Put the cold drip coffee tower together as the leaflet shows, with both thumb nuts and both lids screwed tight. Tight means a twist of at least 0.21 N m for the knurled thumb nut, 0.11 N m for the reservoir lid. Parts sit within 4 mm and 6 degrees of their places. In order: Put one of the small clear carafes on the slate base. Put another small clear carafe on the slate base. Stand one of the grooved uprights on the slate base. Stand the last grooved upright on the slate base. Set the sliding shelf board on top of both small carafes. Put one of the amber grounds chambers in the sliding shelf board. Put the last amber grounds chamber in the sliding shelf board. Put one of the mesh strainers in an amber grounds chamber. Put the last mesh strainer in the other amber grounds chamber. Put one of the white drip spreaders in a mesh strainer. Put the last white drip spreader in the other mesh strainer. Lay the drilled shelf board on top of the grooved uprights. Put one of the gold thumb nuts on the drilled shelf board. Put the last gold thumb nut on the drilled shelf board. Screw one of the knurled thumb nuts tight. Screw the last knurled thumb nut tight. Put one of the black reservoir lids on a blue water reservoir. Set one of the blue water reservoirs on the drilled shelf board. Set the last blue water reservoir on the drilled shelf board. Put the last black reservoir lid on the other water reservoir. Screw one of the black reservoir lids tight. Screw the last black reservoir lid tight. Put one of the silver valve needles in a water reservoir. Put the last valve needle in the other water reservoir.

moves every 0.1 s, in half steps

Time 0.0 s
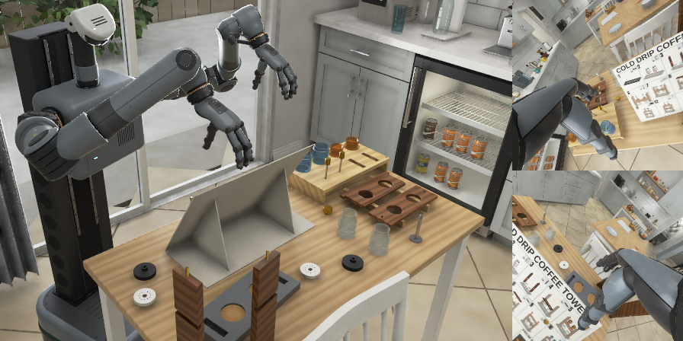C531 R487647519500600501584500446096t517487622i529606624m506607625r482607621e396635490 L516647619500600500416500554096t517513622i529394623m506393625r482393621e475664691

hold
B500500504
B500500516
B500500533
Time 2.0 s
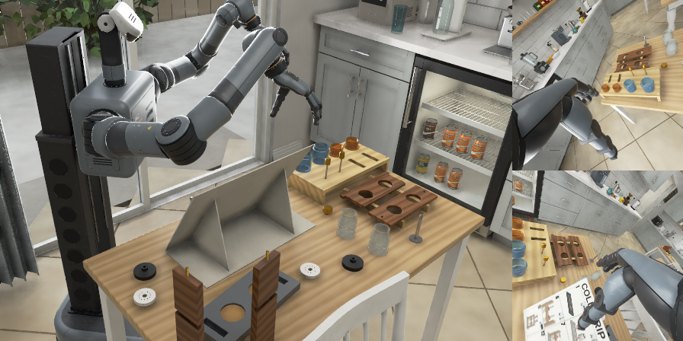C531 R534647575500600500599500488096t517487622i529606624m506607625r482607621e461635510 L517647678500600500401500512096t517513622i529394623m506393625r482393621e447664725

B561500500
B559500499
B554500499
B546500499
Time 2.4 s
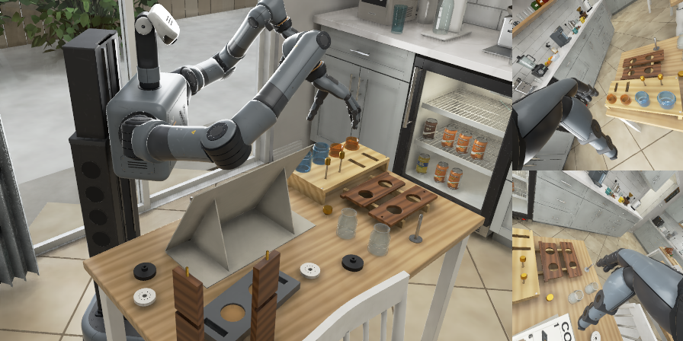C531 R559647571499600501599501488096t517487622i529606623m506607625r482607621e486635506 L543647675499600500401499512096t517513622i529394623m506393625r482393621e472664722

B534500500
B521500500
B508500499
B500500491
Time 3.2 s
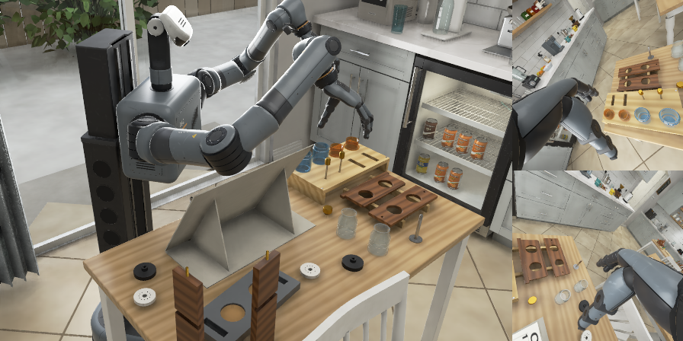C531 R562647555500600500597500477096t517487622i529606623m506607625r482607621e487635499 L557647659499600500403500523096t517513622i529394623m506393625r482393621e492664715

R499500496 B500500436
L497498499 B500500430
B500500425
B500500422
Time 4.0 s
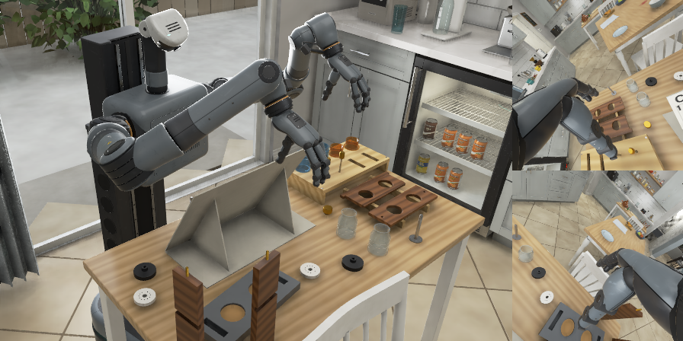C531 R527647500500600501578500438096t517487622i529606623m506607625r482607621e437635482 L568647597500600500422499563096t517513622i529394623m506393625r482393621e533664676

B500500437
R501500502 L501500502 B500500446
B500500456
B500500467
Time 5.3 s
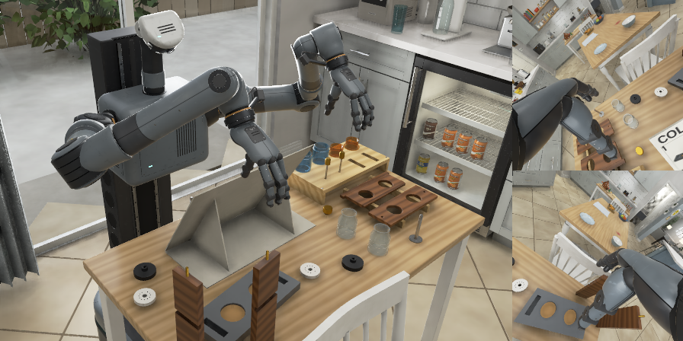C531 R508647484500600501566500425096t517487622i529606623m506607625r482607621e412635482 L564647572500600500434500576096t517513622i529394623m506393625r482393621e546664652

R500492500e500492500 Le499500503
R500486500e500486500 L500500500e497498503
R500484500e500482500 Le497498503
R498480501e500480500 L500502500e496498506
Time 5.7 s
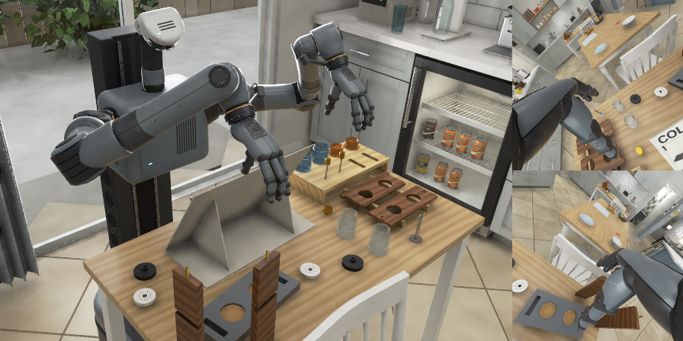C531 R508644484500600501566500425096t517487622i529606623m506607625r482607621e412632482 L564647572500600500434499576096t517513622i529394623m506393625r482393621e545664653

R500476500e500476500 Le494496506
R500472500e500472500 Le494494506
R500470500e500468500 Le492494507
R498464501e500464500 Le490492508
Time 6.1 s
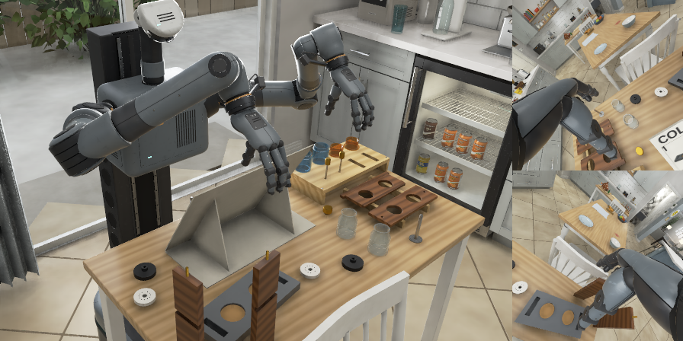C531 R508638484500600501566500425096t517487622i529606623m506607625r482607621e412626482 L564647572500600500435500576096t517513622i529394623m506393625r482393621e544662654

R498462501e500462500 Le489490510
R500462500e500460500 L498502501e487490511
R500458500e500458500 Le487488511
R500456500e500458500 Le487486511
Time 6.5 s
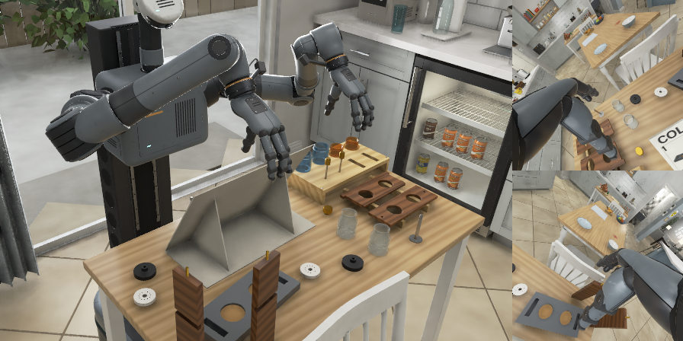C531 R508629484500600501566500425096t517487622i529606623m506607625r482607621e412618482 L564647572500600500434500576096t517513622i529394623m506393625r482393621e541660656

R500456500e501458502 Le487486511
R500454500e503458501 Le487486511
R500454500e503458501 Le484486510
R500456500e500458500 Le483484512
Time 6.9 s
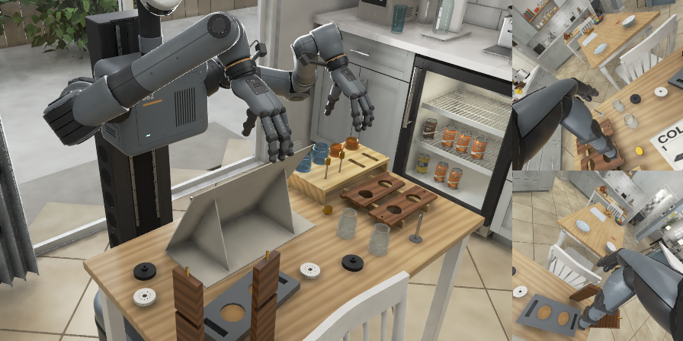C531 R508619484500600501566500425096t517487622i529606623m506607625r482607621e413609482 L564647572500600500435500576096t517513622i529394623m506393625r482393621e538657658

R500456500e500458500 Le483482512
R498458501e500460500 Le483482512
R498460501e500460500 Le483480512
R500460500e500460500 Le483478512
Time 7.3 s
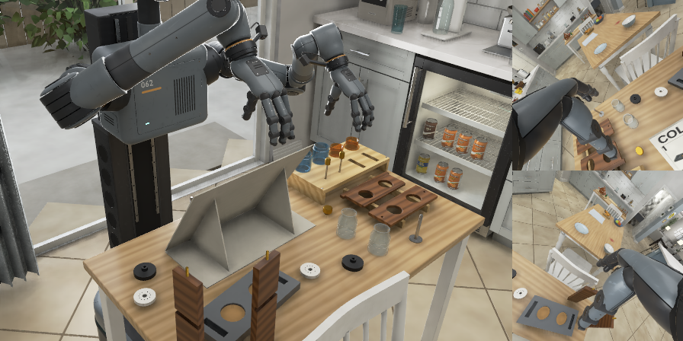C531 R508610484500600501566500425096t517487622i529606623m506607625r482607621e413600482 L564647572500600500434500576096t517513622i529394623m506393625r482393621e535653661

R500462500e500460500 Le483478512
R500466500e499462498 Le482478510
R500468500e497462499 L500498500e481476511
R500472500e497466499 Le483476512
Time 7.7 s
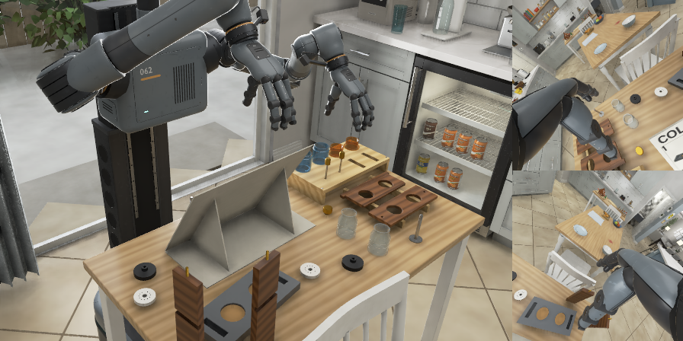C531 R508603484500600501566500425096t517487622i529606623m506607625r482607621e412591482 L564647572500600500434500576096t517513622i529394623m506393625r482393621e531648663

R500474500e499472498 Le486480509
R498478501e500478500 Le489486506
R500482500
R500486500e500486500 L500498500e495492504
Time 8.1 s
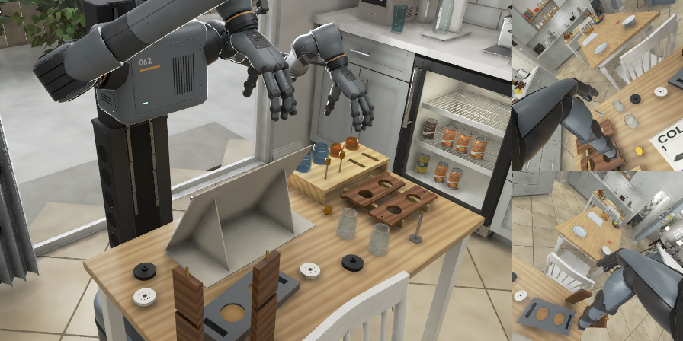C531 R508598484500600501566500425096t517487622i529606623m506607625r482607621e412586482 L564647572500600500434499576096t517513622i529394623m506393625r482393621e528645665

R500488500
hold
hold
hold
hold
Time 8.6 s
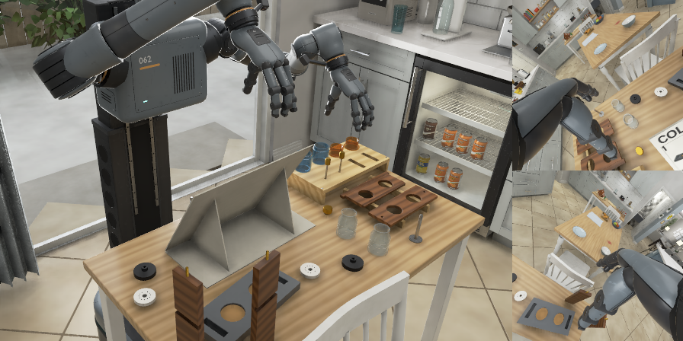C531 R508597484500600501566500425096t517487622i529606623m506607625r482607621e412585482 L564647572500600500434500576096t517513622i529394623m506393625r482393621e528644665

R501500502
R504502505503500497500
R508506510508500493500
R512508515516502490500e492504496
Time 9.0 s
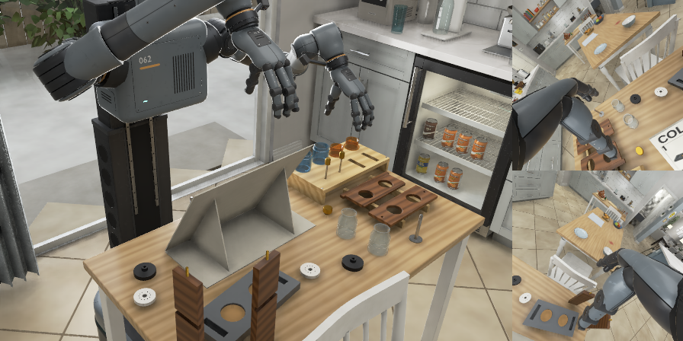C531 R509598486504600505566501424096t517487622i529606623m506607625r482607621e412586482 L564647572500600500434500576096t517513622i529394623m506393625r482393621e528644665

R516512520521504486500
R517514526528504482500e488510496
R522514533535506479500e485514495
R524508538543510477500e485516495
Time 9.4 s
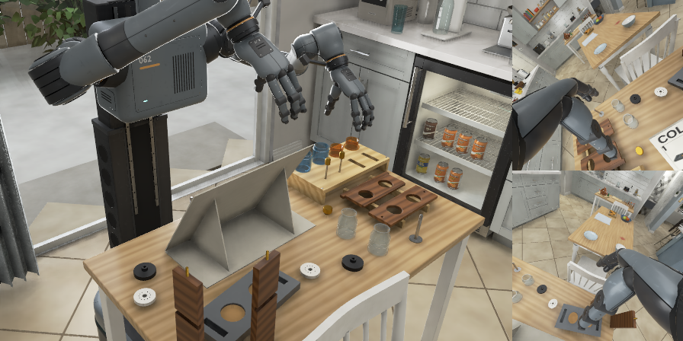C531 R514600493518595526563510423096t517487622i529606623m506607625r482607621e410588481 L564647572500600500434500576096t517513622i529394623m506393625r482393621e528644665

R526504544550512474500e483520493
R527500546560516472500e478522493
R527492546570520471500e476524492
R525482542579524472500e474526492
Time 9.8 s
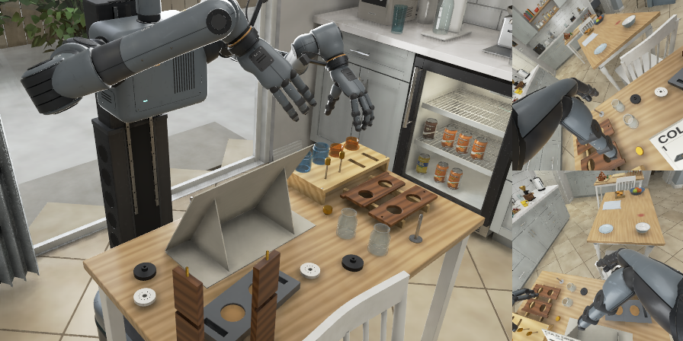C531 R521598504540568561557534425096t517487622i529606623m506607625r482607621e406592479 L564647572500600500434500576096t517513622i529394623m506393625r482393621e528644665

R522470533589530475500e472528493
R522462520598534478500e470530494
R519454500607540479500e466532495
R517450475619544483500e465536496
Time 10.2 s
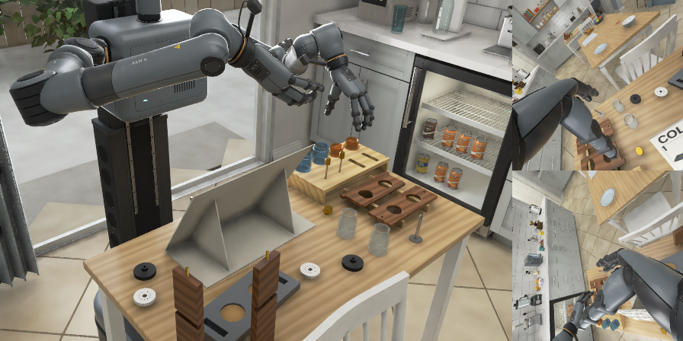C531 R526587507566505575548574452096t517487622i529606623m506607625r482607621e400598478 L564647572500600500435499576096t517513622i529394623m506393625r482393621e528644665

R513452447627546487500e463530498
R508462414636550490500
R501480383642554493500e460534499
R494498356643556492500
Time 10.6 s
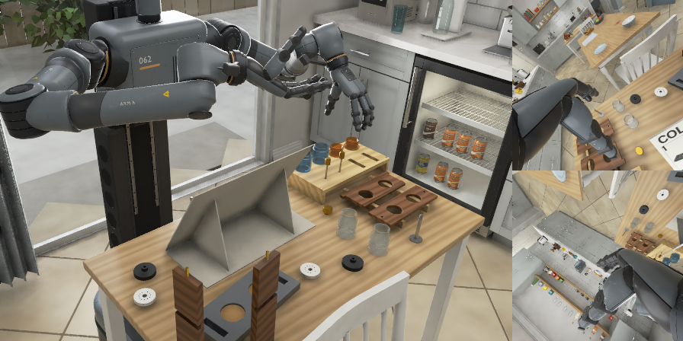C531 R529578484584449517548585521096t517487622i529606623m506607625r482607621e393605478 L564647572500600500434499576096t517513622i529394623m506393625r482393621e528644665

R485510338633558487500e467520503
R476514330615560483500
R467522327599566480500
R452542328591570483500e488504502
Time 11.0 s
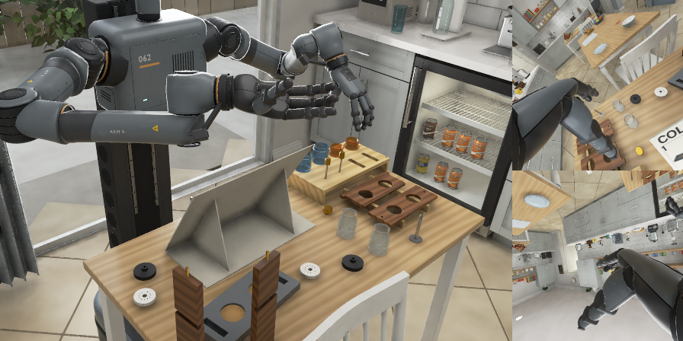C531 R522583445566458438575544550096t517487622i529606623m506607625r482607621e388608478 L564647572500600500434500576096t517513622i529394623m506393625r482393621e528643666

R435566332588572484500
R418592346585574489500
R411598366581576490500
R418582393575574495500e522500496
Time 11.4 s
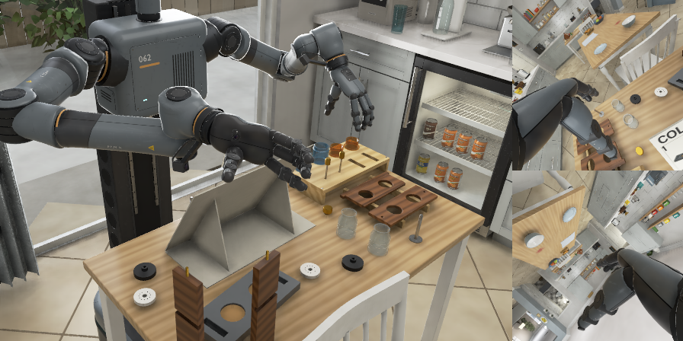C531 R503603412519506402597514519096t517487622i529606623m506607625r482607621e386608478 L564647572500600500434500576096t517513622i529394623m506393625r482393621e528643666

R443562429565562505500e545502495
R464556464565548515500e559498494
R473560495565536522500
R465570508563522529500e543492502
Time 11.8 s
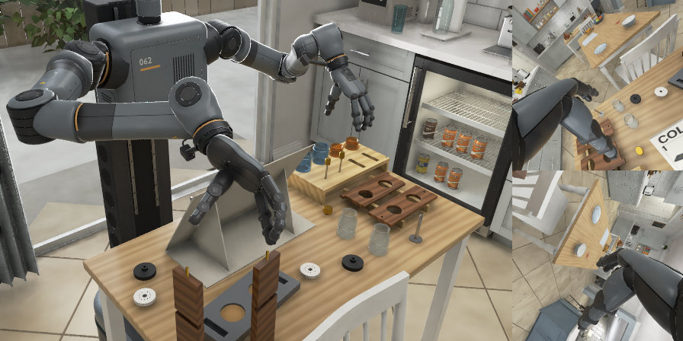C531 R494619406484550415597523495096t517487622i529606623m506607625r482607621e396608478 L565647572500600500434500575096t517513622i529394623m506393625r482393621e528645665

R449572505558508533500 Le497492503
R441576506555496529500e512492498
R443570512554490526500
R450552522552486520500e502484499
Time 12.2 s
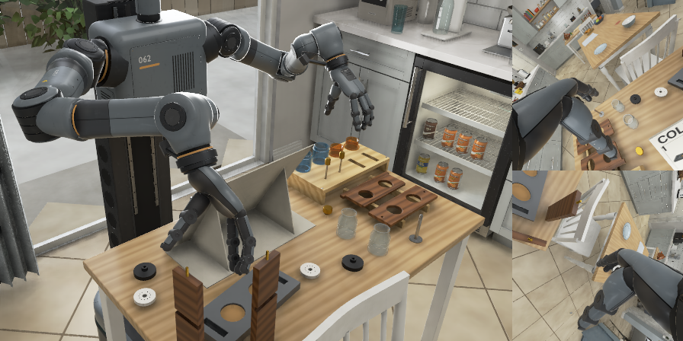C531 R481635409472575440590543512096t517487622i529606623m506607625r482607621e400606478 L564647571500600500434500576096t517513622i529394623m506393625r482393621e528643666

R461544533551482514500
R466532537548478509500e503488501 Le500502500
R474524541546476503500
R478512540542476498500e503488501
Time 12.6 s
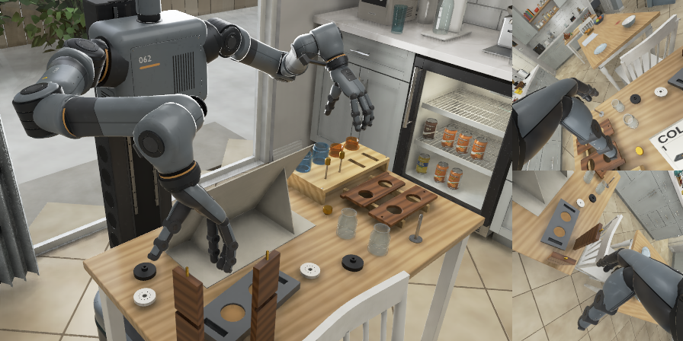C531 R474642419476590465583538542096t517487622i529606623m506607625r482607621e400604478 L564647572500600500434500576096t517513622i529394623m506393625r482393621e528644665

R485508541538476493500
R488500538533478491500e503490501
R492496537531478491500 Le502504499
R494490532528480488500
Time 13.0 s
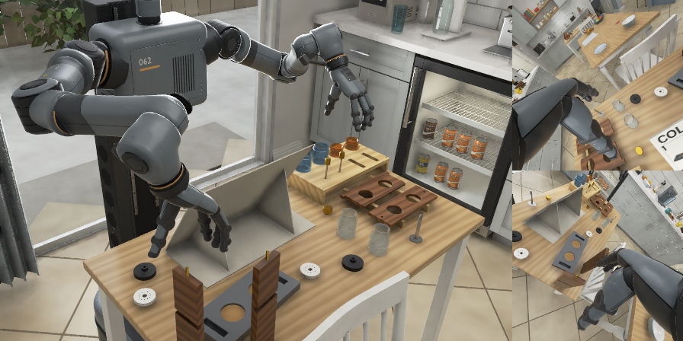C531 R472642428487598484575520563096t517487622i529606623m506607625r482607621e400602478 L564646572500600500434500575096t517513622i529394623m506393625r482393621e528644665

R497488527523482488500
R495492523519484489500e504498501
R498488520515486488500
R499490515512490492500
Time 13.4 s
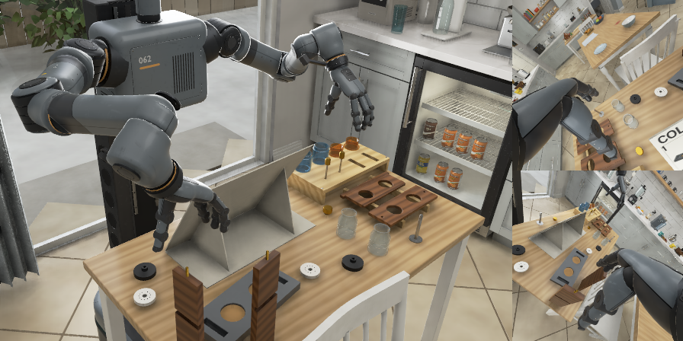C531 R472640433497600496568505573096t517487622i529606623m506607625r482607621e400601478 L564647572500600500434500576096t517513622i529394623m506393625r482393621e528644665

R500492511511492494500
R500496506507494495500
R501498504
Re494492500
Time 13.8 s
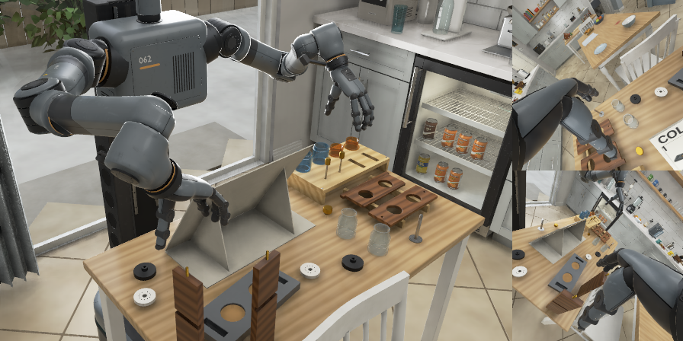C531 R472639434500600500566500575096t517487622i529606623m506607625r482607621e401602478 L564647572500600500434500576096t517513622i529394623m506393625r482393621e528644665

hold
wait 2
R500500500
Lr501508501
Lr503537497
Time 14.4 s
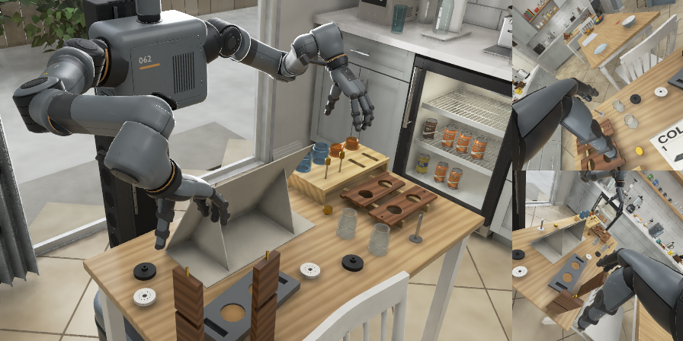C531 R472639434499600500566500575096t517487622i529606623m506607625r482607621e401601478 L564647572500600500434500576096t517513622i529394623m506393625r483399622e528644665

Lr505562472
Lr504554453
Lr501527452
hold
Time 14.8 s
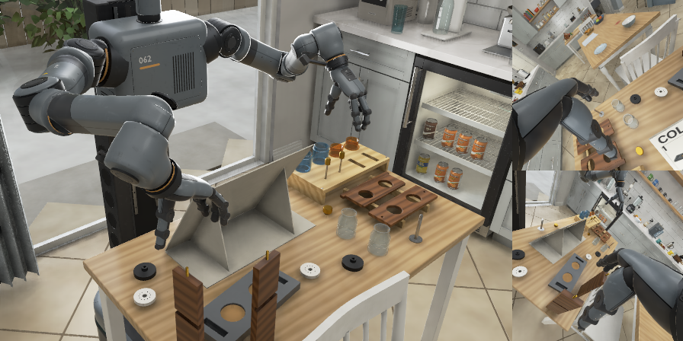C531 R472639434499600500566500575096t517487622i529606623m506607625r482607621e401601478 L564647572500600500434500576096t517513622i529394623m506393625r487460573e528644665

Lr500500491
Lr500500497
L500502500500502500500t500495501i499505501m500506500
L501506497500504500500t500489502i499511501m500511500
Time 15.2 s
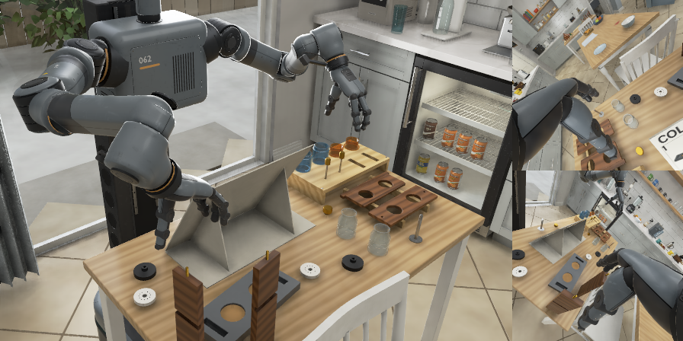C531 R472639434499600500566500575096t517487622i529606623m506607625r482607621e401601478 L564647572500600500435500576096t517511622i529398624m506396625r487460567e528644665

L502512495500508500500t500486502i499511501m500512500
L506518494500512500500t500488501m500511500
L507524491500518500500t500493500i500505500m500505500
L509530488500522500500m500503500
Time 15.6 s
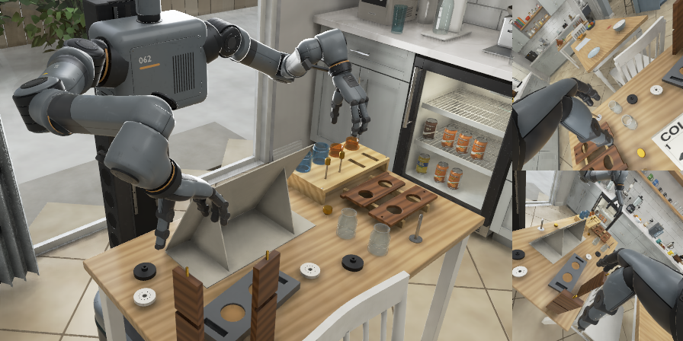C531 R472639434499600500566500575096t517487622i529606623m506607625r482607621e401601478 L566651570500600501444499583071t517496625i528408625m506408625r487460567e527645665

L509534484500526500500t500506499i500501500m500502500
L511538483500530500500t500493500i499507500m500507499r500500498
L511540483498532501500t500497500i500501500m500501500r500500499
L511542483498532501500t500488500i500504500m500503500r500500498
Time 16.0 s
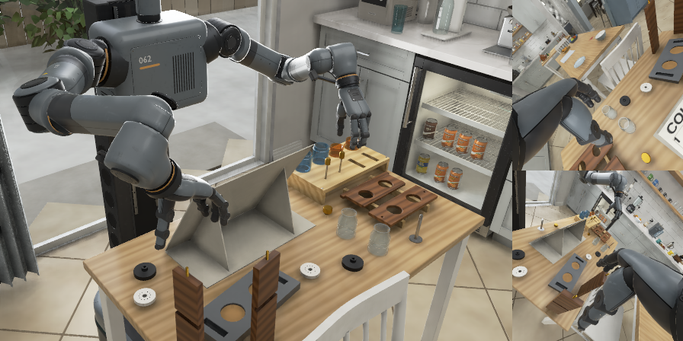C531 R472639434499600500566500575096t517487622i529606623m506607625r482607621e401601478 L568660566499600500464499593065t517494624i527412625m506412624r487460566e527646664

L509540484500530500500t500503499i500497500m500497501r500500501
L509542484500530500500m500498500
L510542481499532498500
L511542483499532498500
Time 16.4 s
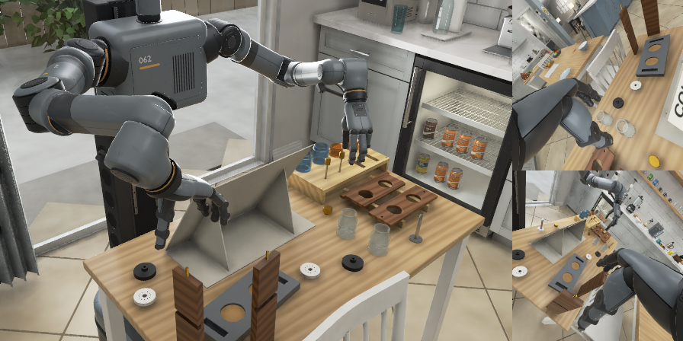C531 R472639434499600500566500575096t517487622i529606623m506607625r482607621e401601478 L571669562500600501487499599070t517496623i528410625m506410624r487460567e529647662

L511540483498532501500
L513540483498532501500
L515544482500530500500
L512552481500530500500
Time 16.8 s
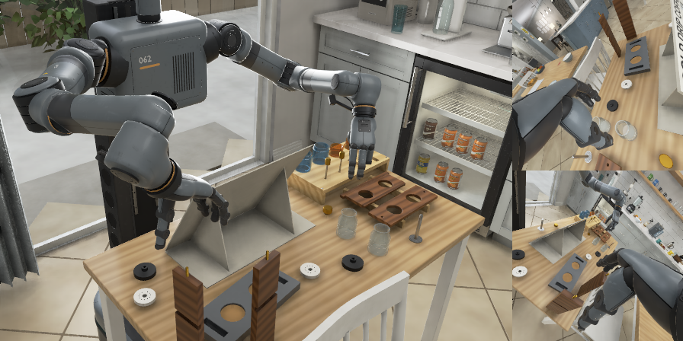C531 R472639434499600500566500575096t517487622i529606623m506607625r482607621e401601478 L574679559500600501510499599070t517497623i528410625m506410624r487460567e531648656

L509560484500526500500
L506566492500516500500
L503566497499508498500
L502558499
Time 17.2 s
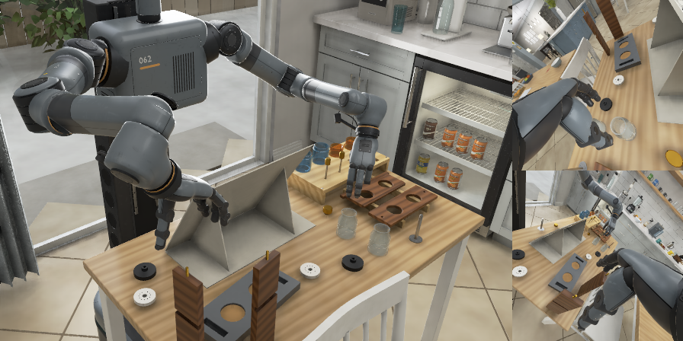C531 R472639434499600500566500575096t517487622i529606623m506607625r482607621e401601478 L575692557500600501522499598070t517497623i528410625m506410624r487460567e532651651

L500550500
L500540500
L500530500
L499520503
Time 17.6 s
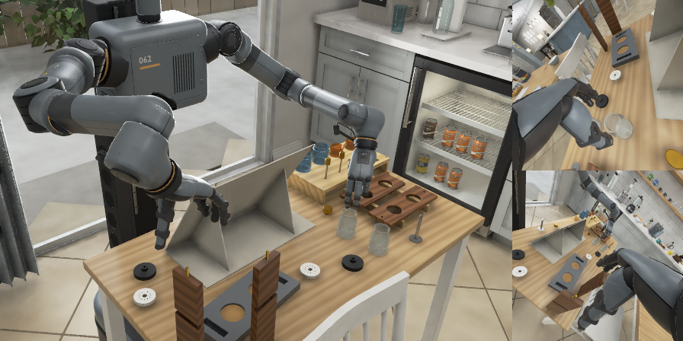C531 R472639434499600500566500575096t517487622i529606623m506607625r482607621e401601478 L575701557500600501521499598070t517497623i528410625m506410624r487460567e530653650

L499512503
hold
L500500500
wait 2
Le510484505
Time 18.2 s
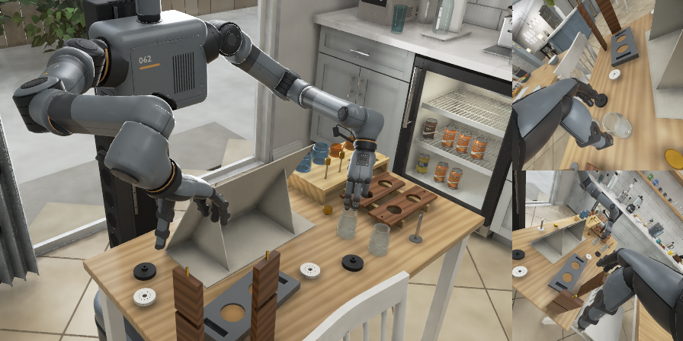C531 R472639434499600500566500575096t517487622i529606623m506607625r482607621e401601478 L575702557501600500521499598070t517497623i528410625m506410624r487460567e530654651

Le527454516
Le537432521
Le540426518
L500500500e537424510
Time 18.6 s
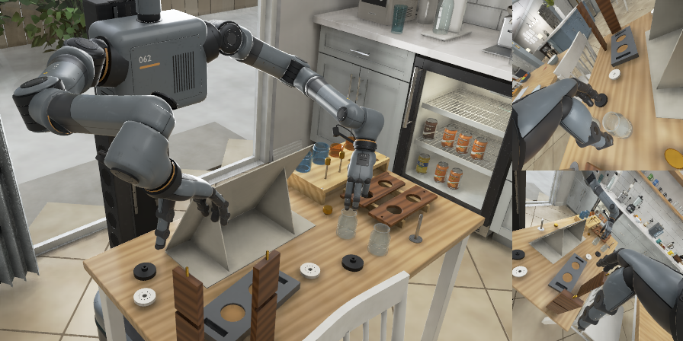C531 R472639434499600500566500575096t517487622i529606623m506607625r482607621e401601478 L575702557501600501521499598070t517497623i528410625m506410624r487460567e536641654

Le533426503
Le527430497
Le523436494
Le522438490
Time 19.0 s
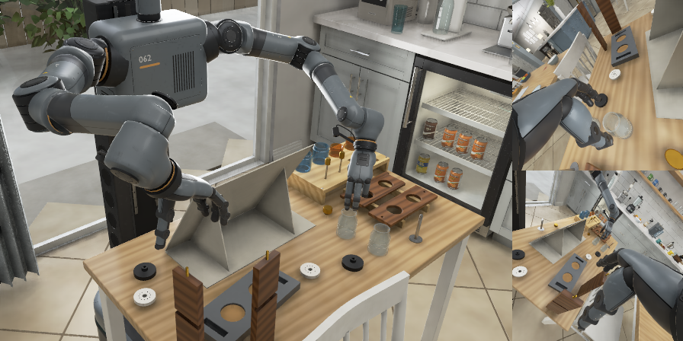C531 R472639434499600500566500575096t517487622i529606623m506607625r482607621e401601478 L575702557501600501521499598070t517497623i528410625m506410624r487460567e543626654

Le519444487
L500498500e516448484
Le513454483
Le512456481
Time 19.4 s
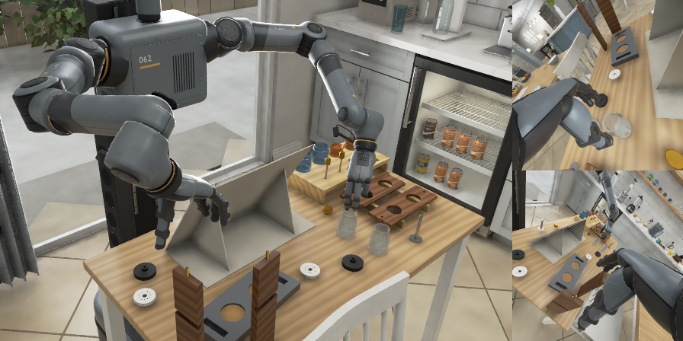C531 R472639434499600500566500575096t517487622i529606623m506607625r482607621e401601478 L575702557501600501521499598070t517497623i528410625m506410624r487460567e546615651

Le510460481
Le510462480
Re500498500 Le507464478
Le508468476
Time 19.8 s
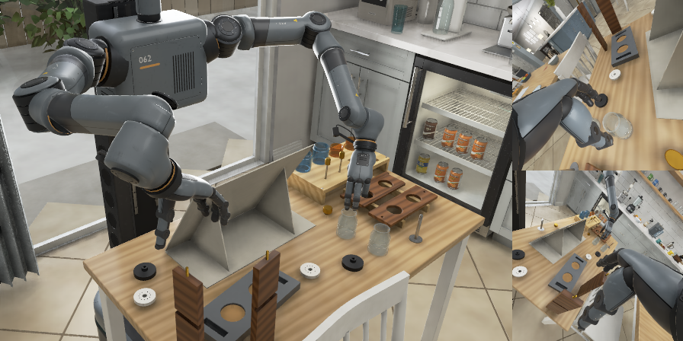C531 R472639434499600500566500575096t517487622i529606623m506607625r482607621e401601478 L575702557501600500521500598070t517497623i528410625m506410624r487460567e548606647

Le505470479
hold
Le502492493
hold
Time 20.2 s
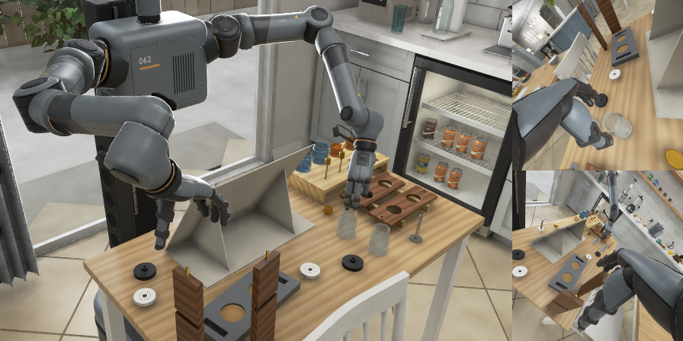C531 R472639434499600500566500575096t517487622i529606623m506607625r482607621e401601478 L575702557501600501521499598070t517497623i528410625m506410624r487460567e549602644

hold
hold
L500508500t500502500i500498500m500497500
L498516501t500506500i501494500m500493500
